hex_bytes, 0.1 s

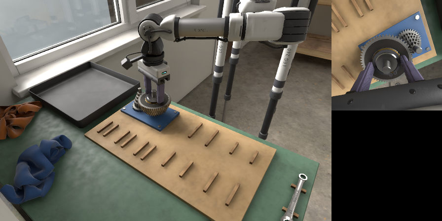R -51 438 640, -3 100 -2, -62 0 79, 59. Camera 545, -2 62 78, 100 3 0

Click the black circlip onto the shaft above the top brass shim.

7FE80180C80E7F8801986
